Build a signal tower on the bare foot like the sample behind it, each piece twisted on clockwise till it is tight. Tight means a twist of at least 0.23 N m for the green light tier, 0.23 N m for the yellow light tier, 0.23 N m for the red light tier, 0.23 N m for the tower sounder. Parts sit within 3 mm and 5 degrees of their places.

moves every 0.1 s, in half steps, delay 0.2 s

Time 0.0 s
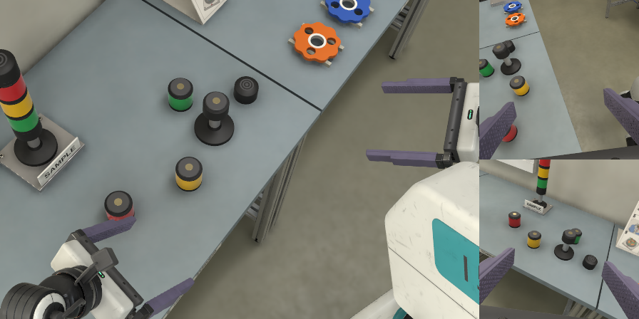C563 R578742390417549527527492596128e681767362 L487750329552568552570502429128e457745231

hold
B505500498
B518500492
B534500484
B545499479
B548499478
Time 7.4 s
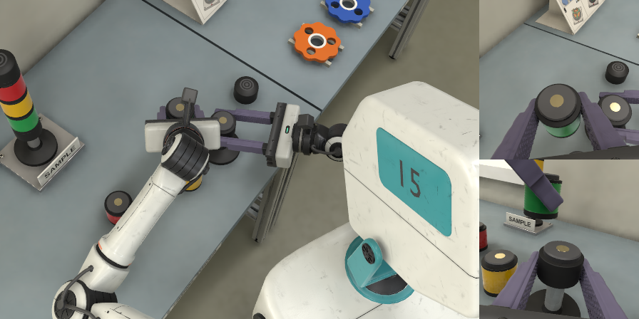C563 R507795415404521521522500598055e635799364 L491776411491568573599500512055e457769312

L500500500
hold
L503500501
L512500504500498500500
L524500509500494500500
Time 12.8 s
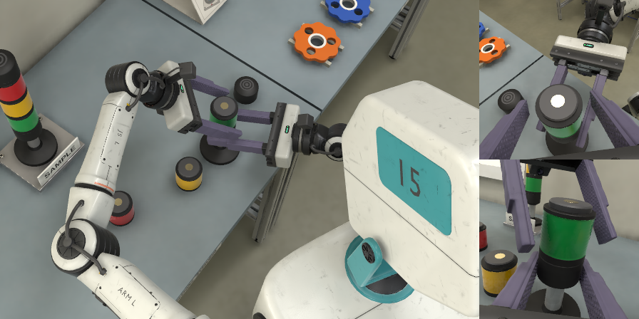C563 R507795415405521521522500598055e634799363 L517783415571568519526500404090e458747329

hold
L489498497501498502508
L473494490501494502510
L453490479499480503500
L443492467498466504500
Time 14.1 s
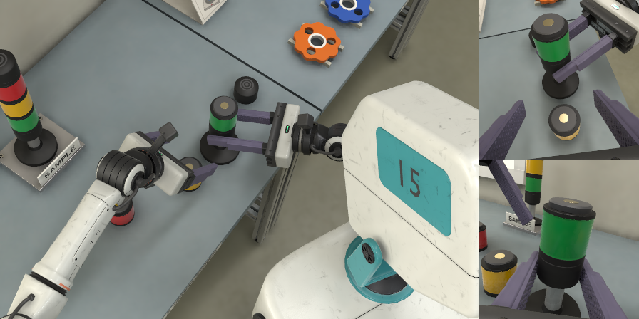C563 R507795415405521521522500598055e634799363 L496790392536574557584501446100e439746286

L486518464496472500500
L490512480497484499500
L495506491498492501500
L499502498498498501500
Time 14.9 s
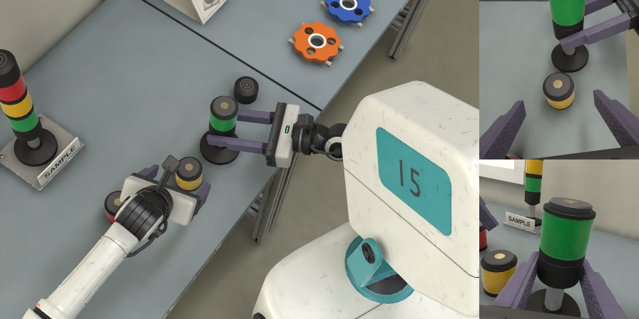C563 R507795415405521521522500598055e634799363 L493794383522576562594500467100e438746278

L508530525
L511540533500500500485
L513546537
L513544537500500500491
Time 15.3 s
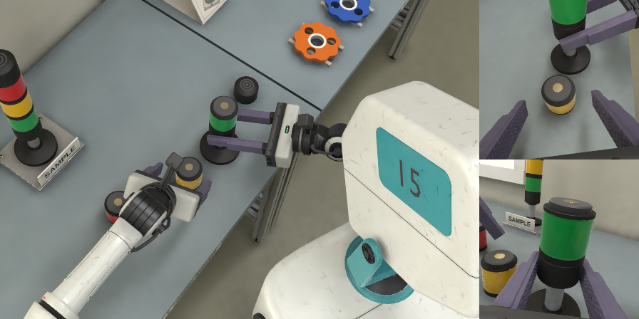C563 R507795415405521521522500598055e634799363 L495801388522576562594500467085e440750283

L512536532
L510528524500500500496
L505518516
L501512509
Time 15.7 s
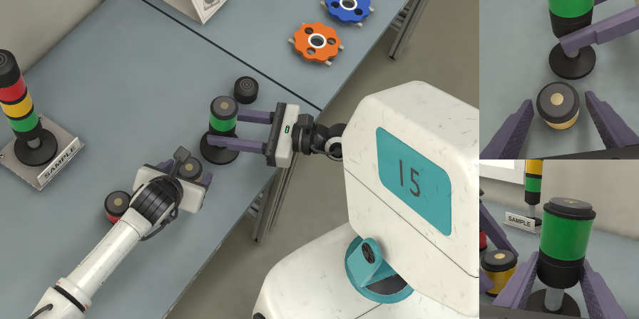C563 R507795415405521521522500598055e634799363 L498809396522576561594500466072e443756290

hold
hold
hold
L500500500500500500471
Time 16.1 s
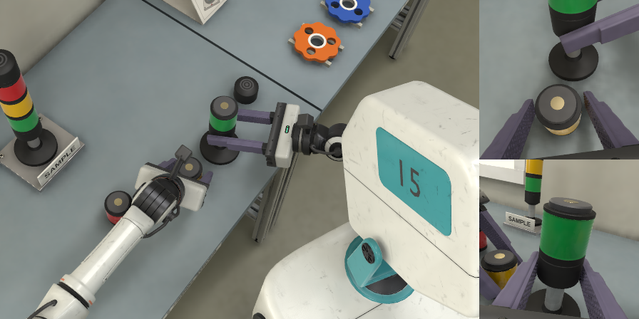C563 R507795415405521521522500598055e634799363 L498810397522576561594500466072e443757291

hold
hold
hold
hold
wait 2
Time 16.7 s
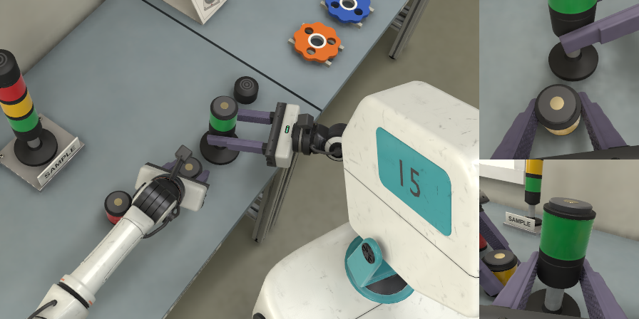C563 R507795415405521521522500598055e634799363 L498810397522576561594500466055e443757291

hold
L497494490
L494482483500498500500
L493450485500486500500
L492420495500474500500
L495402508500466500500
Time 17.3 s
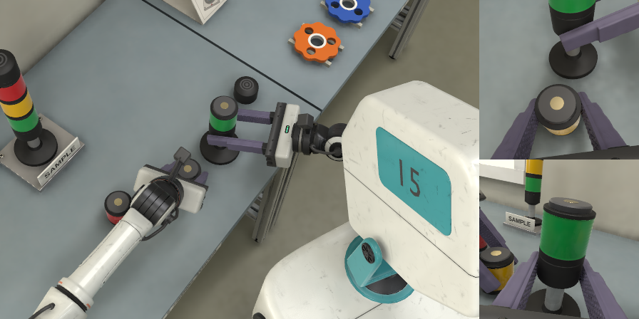C563 R507795415405521521522500598055e634799363 L497807394521576562595500469055e442755289

L500394519500460500500e505472567
L501390525500458500500
L501390525500458500500
L501402521500462500500
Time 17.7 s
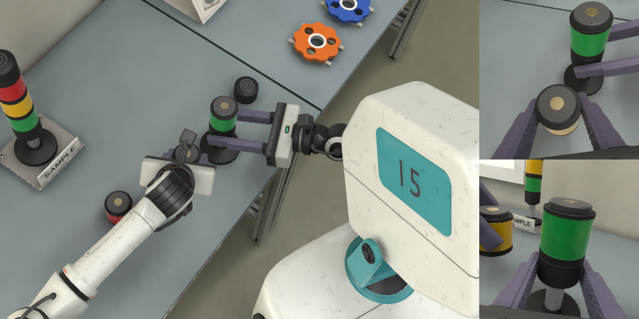C563 R507795415405521521522500598055e634799363 L496785396503575566600500495055e443749302

L501416518498468501500
L501442513498476501500
L501464509501486502500
L500484504503494501500
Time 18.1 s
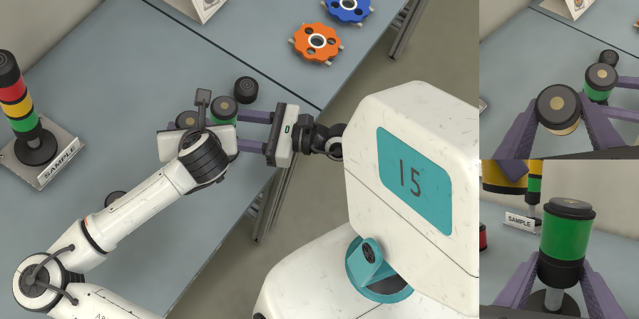C563 R507795415405521521522500598055e634799363 L496765400486576563598500522055e449741319

hold
L501500502
hold
L501500502
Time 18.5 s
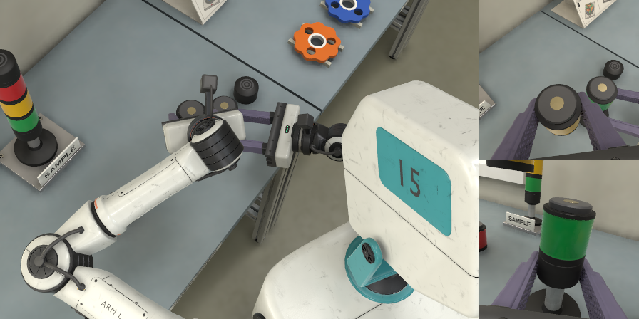C563 R507795415405521521522500598055e634799363 L496762401483575563596500527055e450740320

L508500509500498500500
L517502520500492500500
L532502534500486500500
L545502548500484500500e551474565
L553502557500482500500e560460569
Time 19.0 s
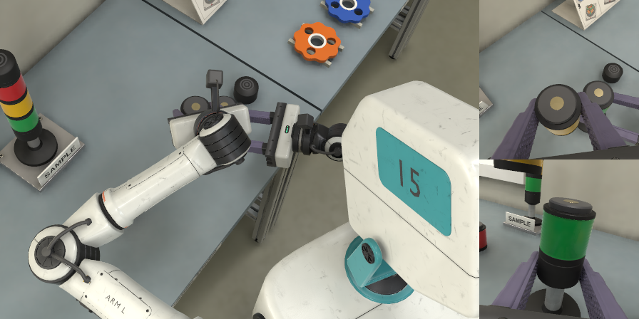C563 R507795415405521522522500598055e634799363 L502762407478576562594500534055e455739327

L552504555500480500500e564456564
L537514538500486500500e543464540
L520524521502494499500
L507526508502498499500
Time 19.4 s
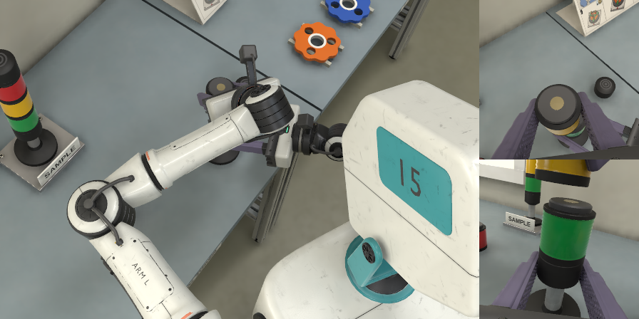C563 R507795415405521521522500598055e634800363 L510764417470576558589501545055e467730340

L501520502
L500514500
L500512500
hold
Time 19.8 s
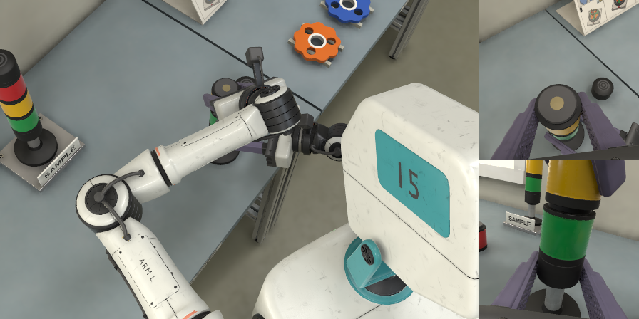C563 R507795415405521522522500598055e634800364 L511768417470576558589500546055e468732341

hold
L501506502500510500500
L502506503500520500500
L502506503500530500500
L505506504500536500500
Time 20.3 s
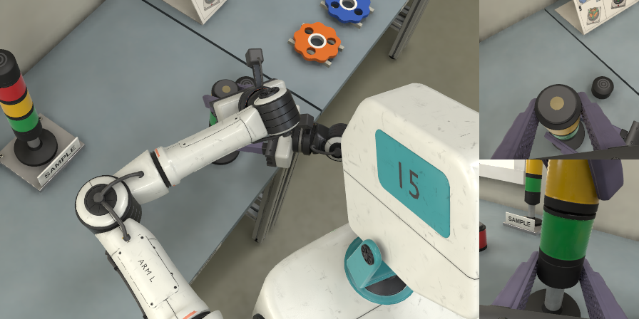C563 R507795415405521522522500598055e634800364 L511768417473576560591500541055e466732339

L505506504500538500500
L507506503500540500500
L505506501502540499500
L505504501502538499500
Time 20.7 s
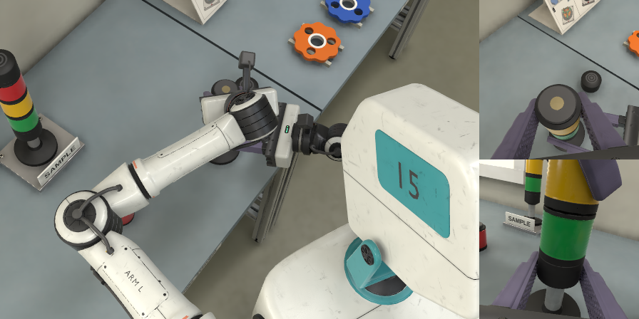C563 R507795415405521522522500598055e634800364 L512768418492576565599500512055e458734332

L507504503500538500500
L505504501500538500500
L505504501502538499500
L505504501502538499500
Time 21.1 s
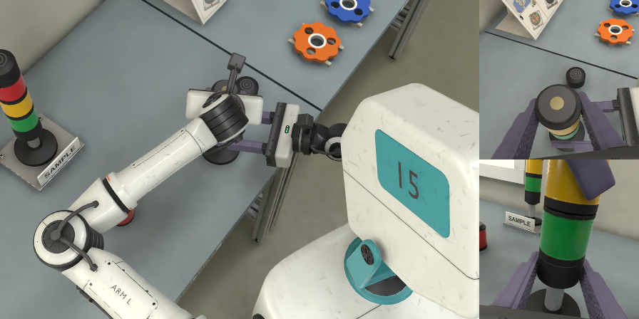C563 R507795415405521521522500598055e634800364 L513768418509576565599500486055e452735325

L505504501500538500500
L504504500500538500500e491502485
L506504499502538499500
L506504499502538499500
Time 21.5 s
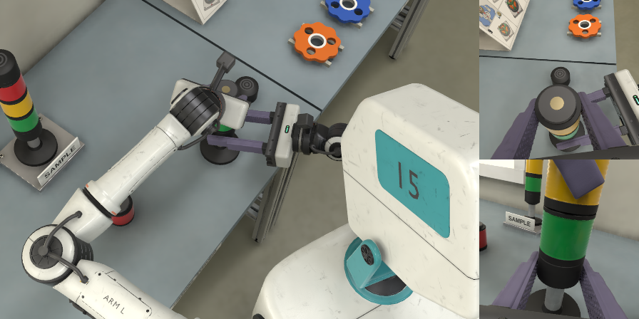C563 R507795415405521521522500598055e634799364 L515769418529576558589500455055e450736321

L504504500500538500500
L504502500500538500500
L505502497500538500500
L505502497502538499500
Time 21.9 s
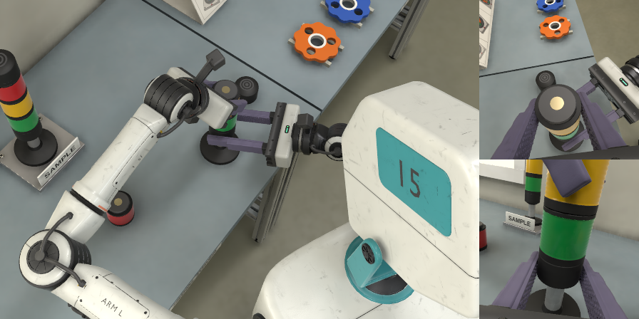C563 R507795415405521521522500598055e634799363 L515769417543576549575500434055e450738321

L505502497502540499500
L503502498500538500500
L503502498500532500500
L503502498502524499500
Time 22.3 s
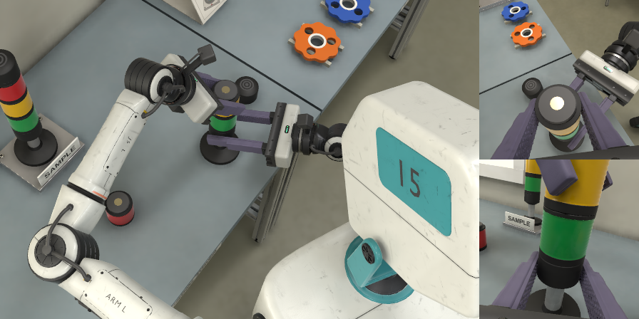C563 R507795415405521522522500597055e634799363 L516769416555576535553500415055e454738326

hold
L501502497500508500500
hold
hold
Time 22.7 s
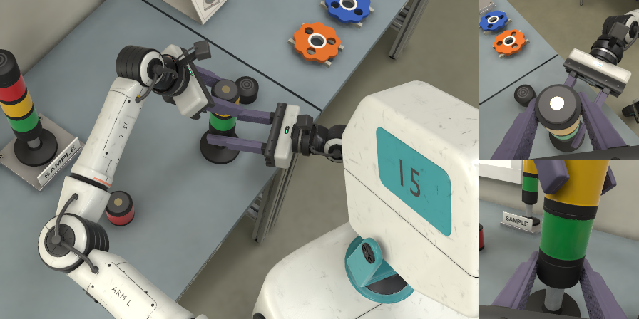C563 R507795416405521524524500597055e634800362 L516769416559576528543500410055e455739328

L502502499500506500535
hold
hold
hold
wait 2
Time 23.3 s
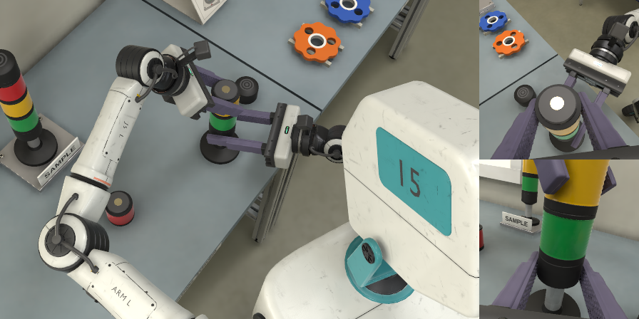C563 R507795415405521523523500597055e634799363 L516769416559576528542500409072e455739328

hold
hold
L489496493500500500508
L472498484500496500510
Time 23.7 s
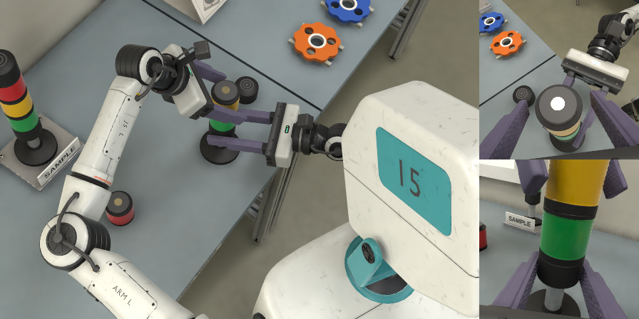C563 R507795415405521521522500598055e635799364 L516769416560575527541500409090e456739328

L447512466500480500500
L429526447500466500500
L422534433500458500500
L422540425500456500500
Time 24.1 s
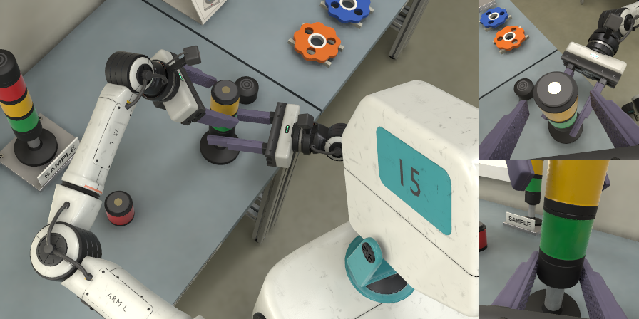C563 R507795415405521521522500598055e635799364 L505772409555576535553500415100e447741315

L423540423500456500500
L424540420497456499500
L424540417497456499500
L424540417500456500500
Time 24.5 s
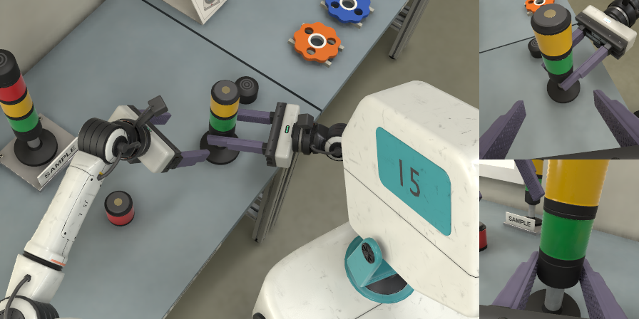C563 R507795415405521521522500598055e635799364 L488780391540576552579500439100e438743286

L424540417500456500500
L424540417497458499500
L431536425497462499500
L440532436500466500500
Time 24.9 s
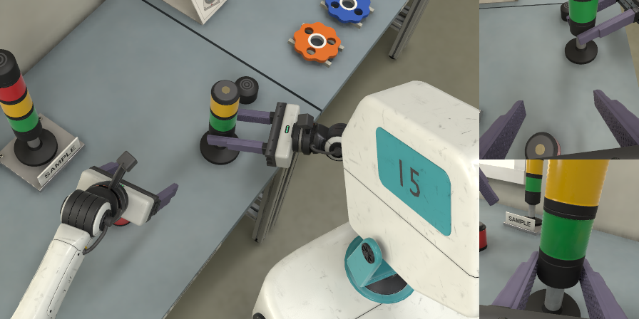C563 R507795415405521521522500598055e635799364 L471789373520575562595500469100e439737258

L459522455500476500500
L475512473498486501500
L488506488
hold
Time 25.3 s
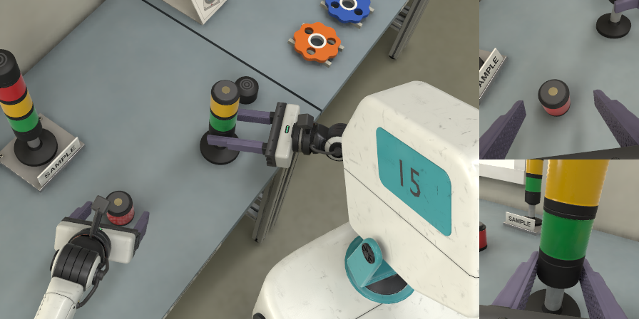C563 R507795415405521521522500598055e634799364 L461794362508575565599500488100e443730245

L500502500500500500500
hold
hold
L500506504
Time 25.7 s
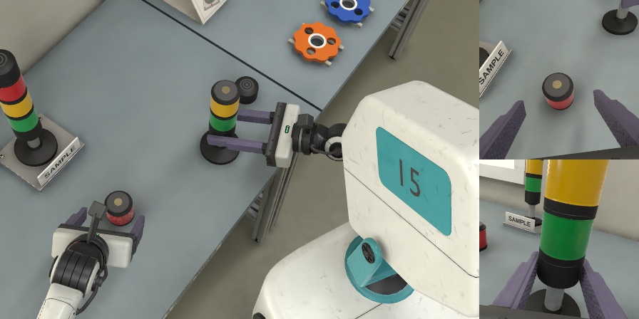C563 R507795415405521521522500598055e634799363 L461794362507575565599500489100e443730245

L501516513500500500493
L502530527
L503540536500498500485
L503544540
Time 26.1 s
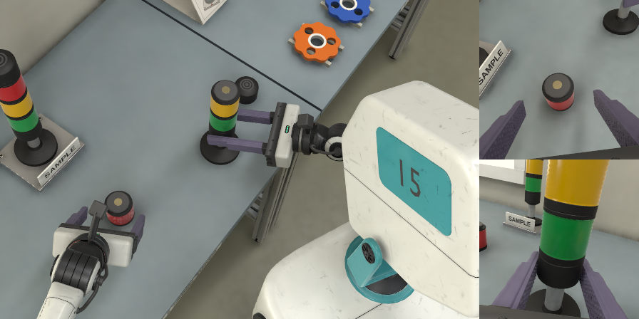C563 R507795415405521521522500598055e634799363 L461798365508576565599500489100e442733249

L505544539500500500479
L503538533
L503528524500500500497e496520528
L502518515e496508521
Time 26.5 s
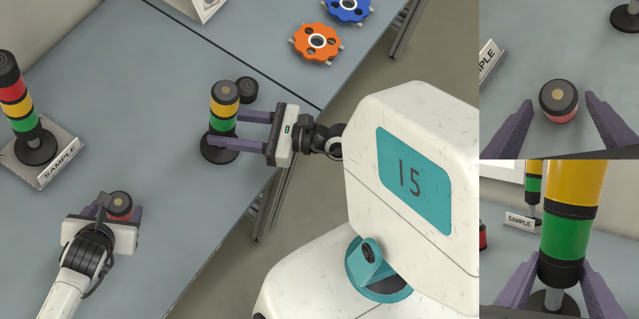C563 R507795415405521521522500598055e634799363 L462807373508576565599500489075e440741258

L500510512
hold
hold
hold
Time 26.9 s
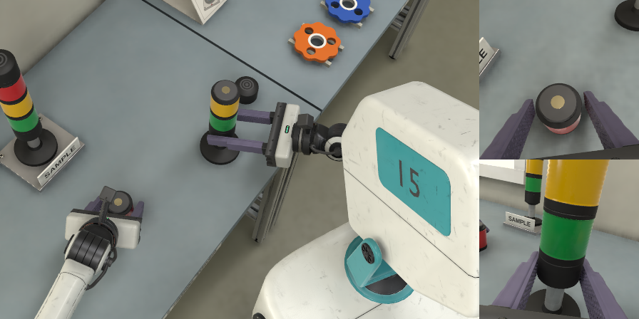C563 R507795415405521521522500598055e634799364 L462811376507576565599500489072e440743261

L500500500500500500471
hold
hold
hold
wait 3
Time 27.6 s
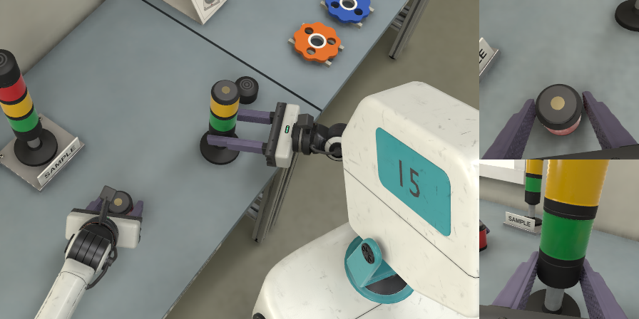C563 R507795415405521521522500598055e634799364 L462811376507576565599500489055e440743261

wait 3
L500486500
L503470501500498500500
L514446512500492500500
L527424526500486500500
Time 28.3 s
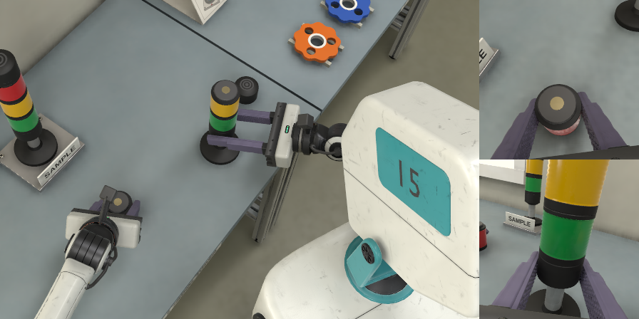C563 R507795415405521521522500598055e634799364 L462808376507576565599500489055e439742261

L539414537498480501500
L545412543500476500500
L548410546500474500500
L550410545500474500500e503500617
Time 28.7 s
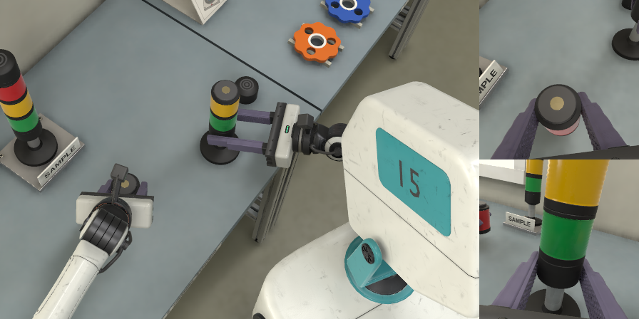C563 R507795415405521521522500598055e634799364 L469792382499576565600500502055e438744273

L548410546501474502500e512484628
L548412546501474502500e524474633
L547412544500474500500e533460629
L549412543500474500500e543452621
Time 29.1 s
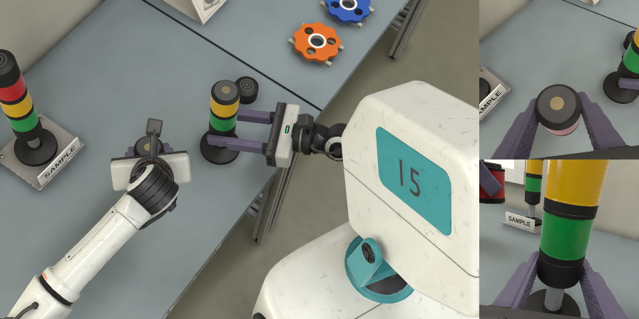C563 R507795415405521521522500598055e634799363 L481769393484576563597500524055e441741300

L544420539500478500500e547448602
Re500498500 L538432533500482500500e542430573
L527454521500486500500e526432540
L515472514502492499500e519446519
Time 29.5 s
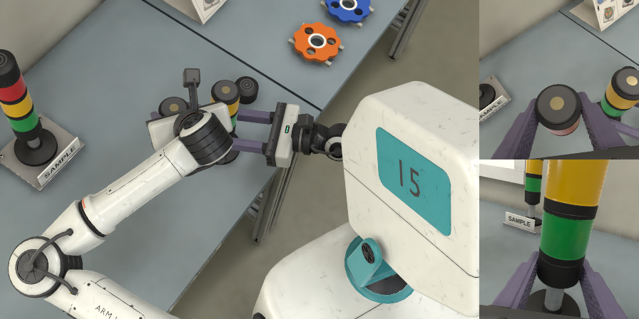C563 R507795415405521521522500598055e634799363 L490753401475576560592500539055e451728323

L506486506e508472505
L501494502500500500500
hold
L500502500
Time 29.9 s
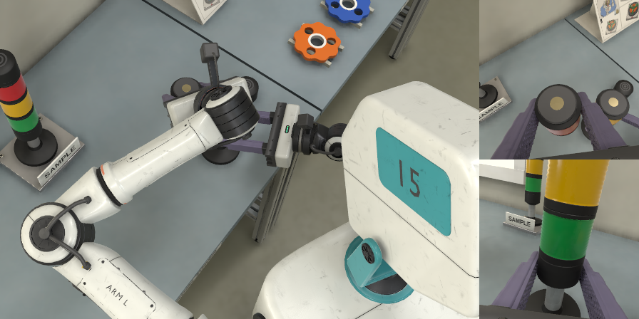C563 R507795415405521521522500598055e634799363 L493748404471576559590500544055e453721325

hold
hold
L510500508500496500500e507486508
L522500517500494500500e521468520
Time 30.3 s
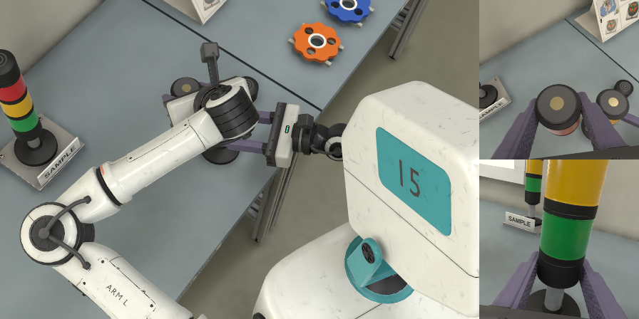C563 R507795415405521521522500598055e634799363 L493748404471576559590500544055e453721325

L539500530500488500500e539462537
L551502539500484500500e559456551
L560504546500482500500e573466559
L560506546502482499500e577472554
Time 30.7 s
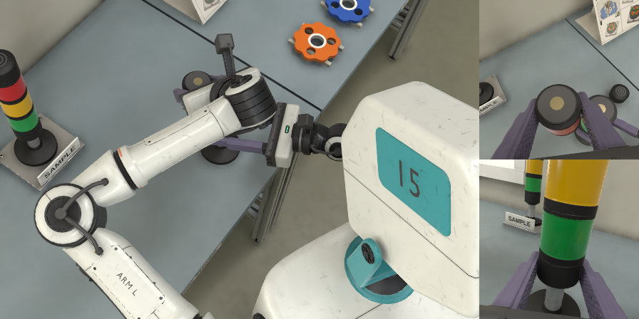C563 R507795415405521521522500598055e634799363 L501748410466576555585500552055e461713333

L543516533503488501500e556478534
L522522517503494501500e529492517
L508524505
L503522501499500498500
